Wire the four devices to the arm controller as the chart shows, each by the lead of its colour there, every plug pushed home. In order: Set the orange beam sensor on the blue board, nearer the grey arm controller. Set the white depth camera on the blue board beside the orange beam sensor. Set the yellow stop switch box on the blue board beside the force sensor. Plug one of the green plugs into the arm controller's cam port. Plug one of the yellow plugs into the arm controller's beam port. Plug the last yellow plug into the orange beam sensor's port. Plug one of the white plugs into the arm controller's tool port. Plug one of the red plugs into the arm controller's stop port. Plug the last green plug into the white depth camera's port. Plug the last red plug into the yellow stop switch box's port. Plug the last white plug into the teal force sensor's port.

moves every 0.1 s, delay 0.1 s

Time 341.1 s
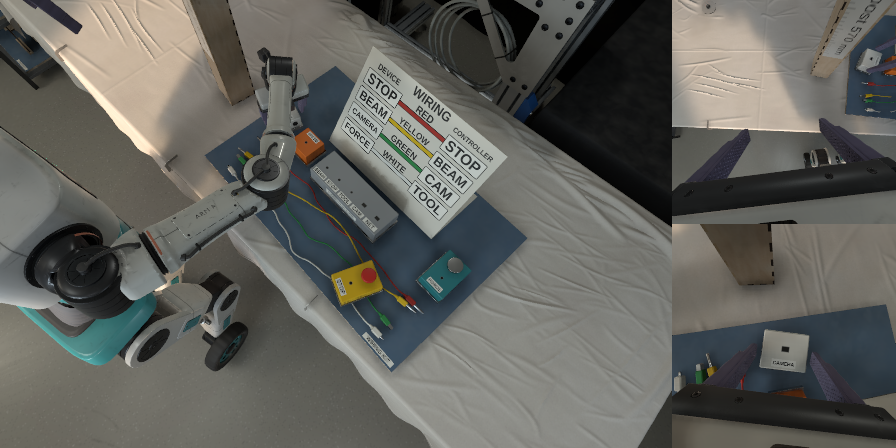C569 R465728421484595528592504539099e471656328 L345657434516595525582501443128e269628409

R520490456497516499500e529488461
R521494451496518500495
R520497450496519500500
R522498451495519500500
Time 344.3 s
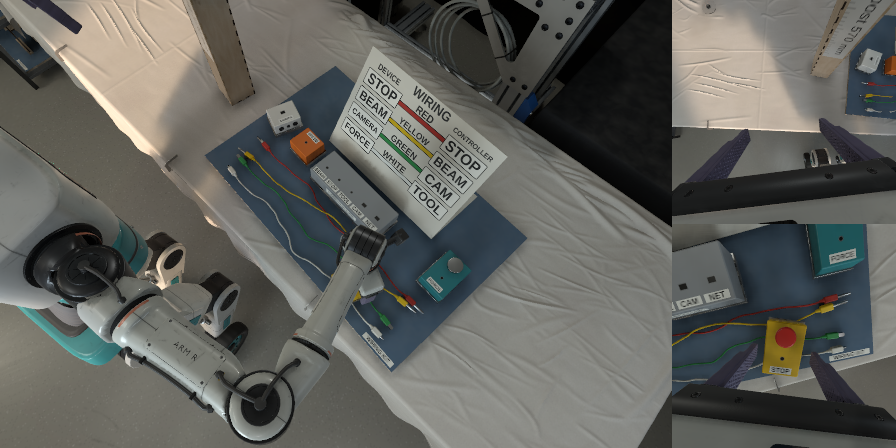C569 R516727297500600503531503405097e478641236 L345657434516595525582501443128e269628409

R500518499
R500511499
R500505500
hold
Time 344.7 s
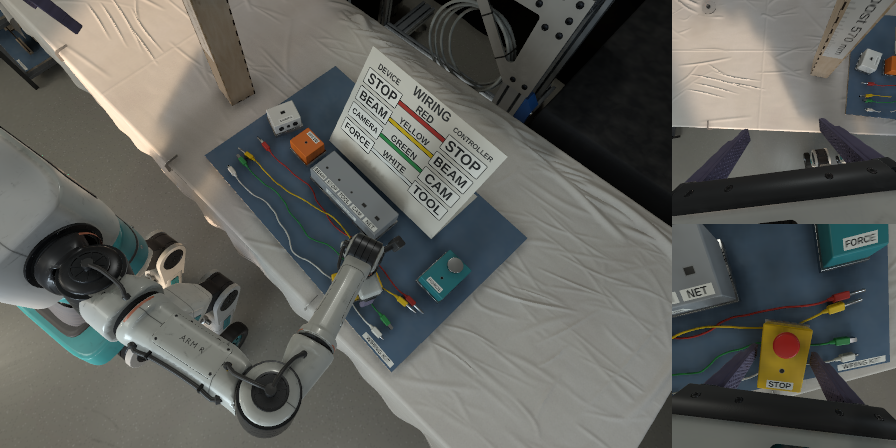C569 R516736297500600503531503405097e480642238 L345657434516595525582501443128e269628409

hold
R500500500500499500460
R500500500500499500460
R500500500500500500460
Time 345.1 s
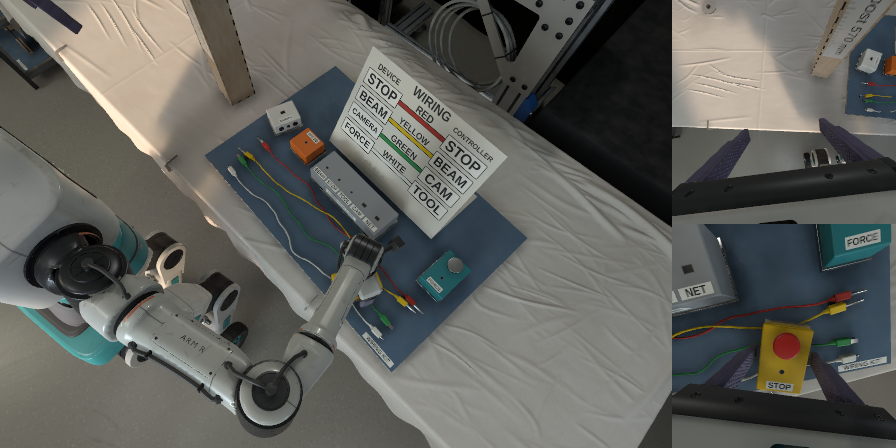C569 R516736297500600503532503405097e480642238 L345657434516595525582501443128e269628409

hold
R500500500500500500460
R500500499500500500490
R500499499500500500490
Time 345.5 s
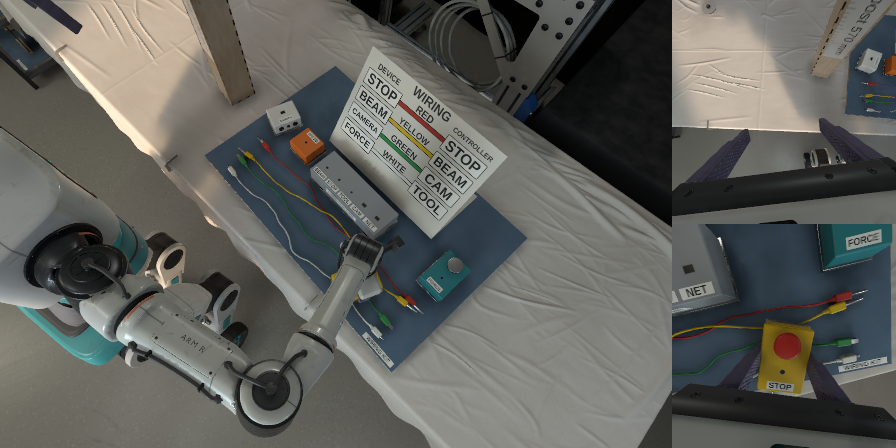C569 R516736297500600503532503405075e480642238 L345657434516595525582501443128e269628409

R501495500500500500490
R501490500
R501482501
R500477502
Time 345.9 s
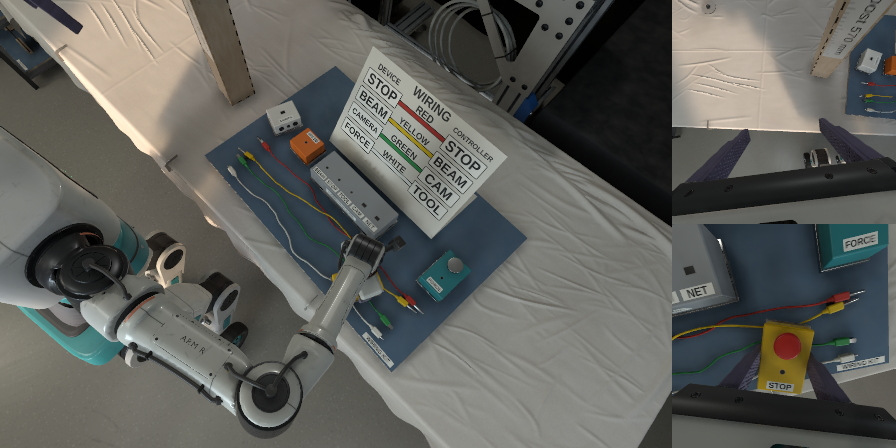C569 R516735297500600503532503405075e479642237 L345657434516595525582501443128e269628409

R500481501
hold
R500496500
hold
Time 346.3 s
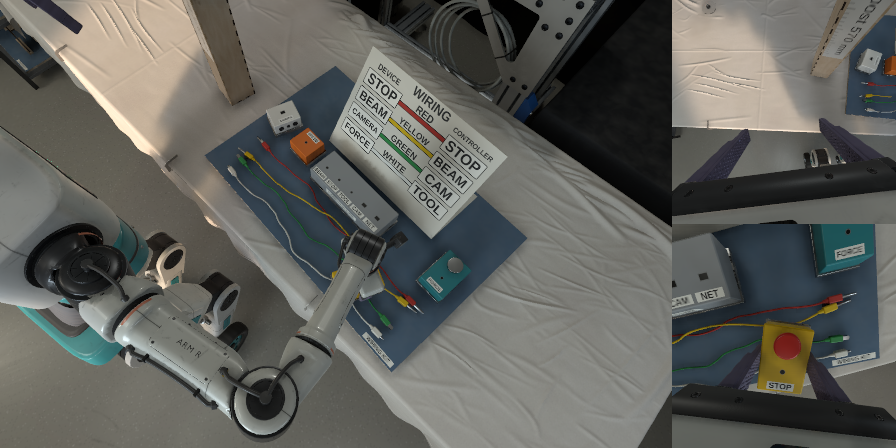C569 R516729297500600503532503405075e479641236 L345657434516595525582501443128e269627409

R501496502
R508491507500497500500
R517487513500495500500
R524488518500493499500
R528491521500491499500
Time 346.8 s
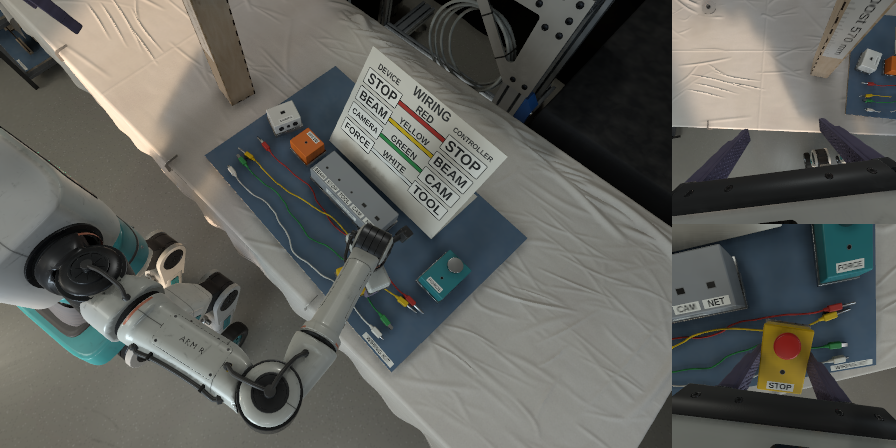C569 R520727300499600503536503407075e481642239 L345657434516595525582501443128e269627409

R533492524501490499500
R537492525500490499500
R537493525500490499500
R534494524500491499500
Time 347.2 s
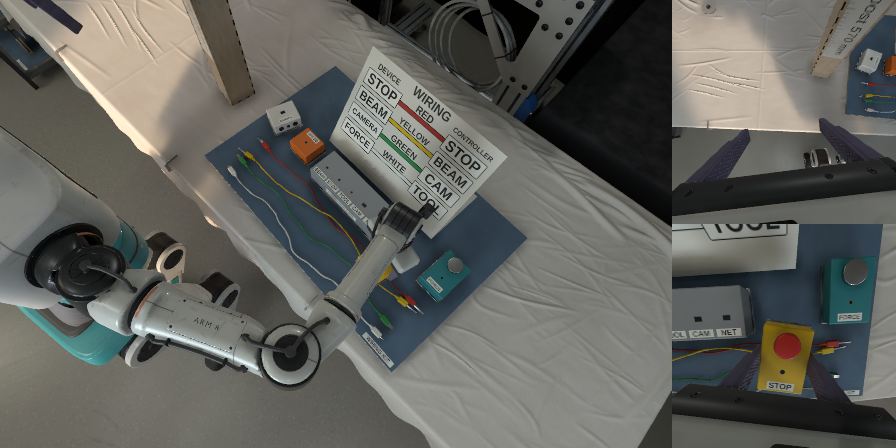C569 R535725310499600503549503413075e487646254 L345657434516595525582501443128e269628409

R531496521500492499500
R527498517500493499500
R521502511500494499500
R516504507500495498500
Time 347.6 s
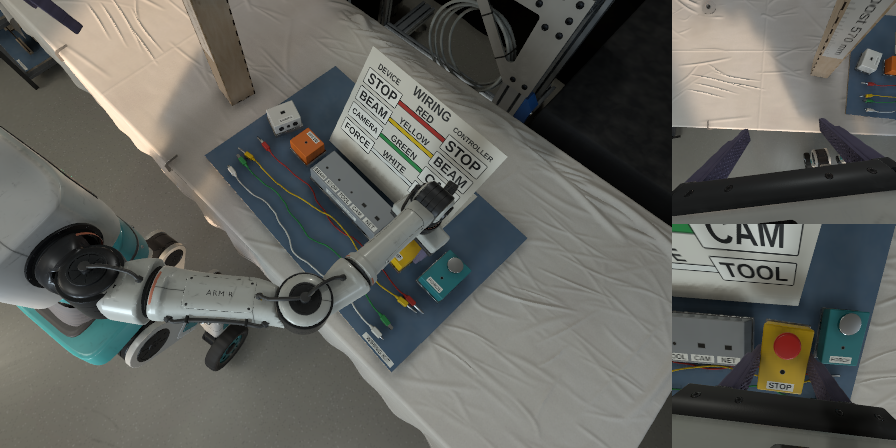C569 R548725319498600503560504420075e490649273 L345657434516595525582501443128e269628409

R509502503500497498500
R503499501
hold
hold
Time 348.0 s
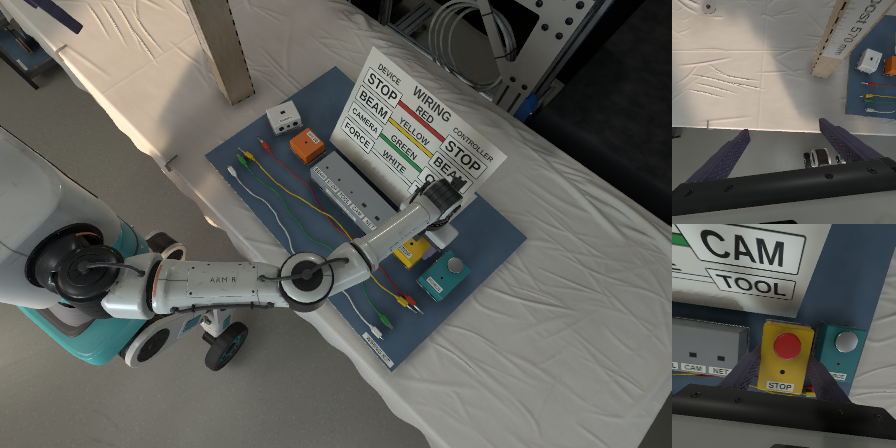C569 R553727321499600503563503423075e490650280 L345657434516595525582501443128e269628409

R500505500
R500515500
R500518500
R500514500500500500500
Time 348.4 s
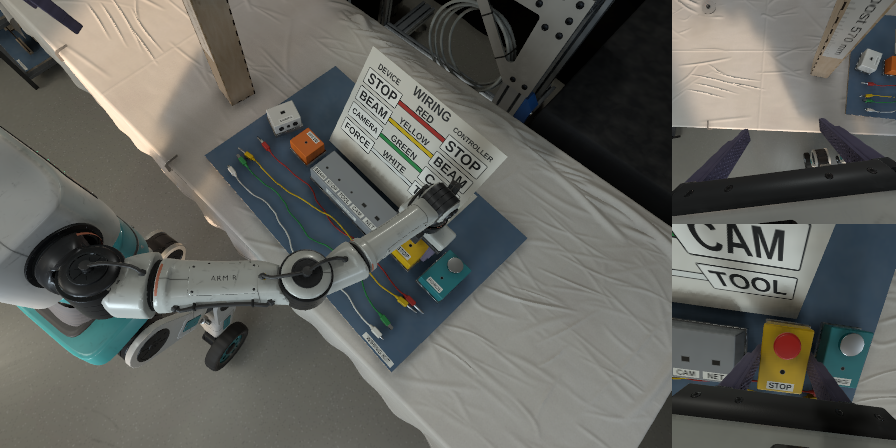C569 R553733321499600503563503423075e490652281 L345657434516595525582501443128e269628409

R500508501
R500504501
R500501500
R499499499
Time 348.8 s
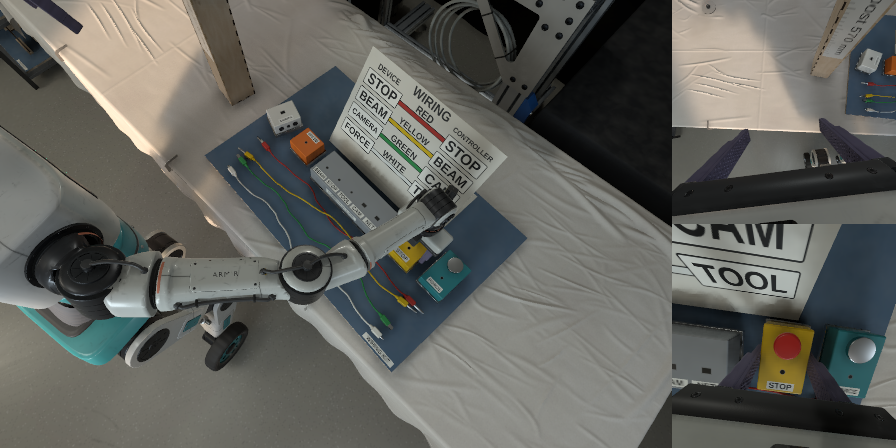C569 R553737321499600503564503423075e490655284 L345657434516595525582501443128e269628409

hold
hold
R500502499500500500514
hold
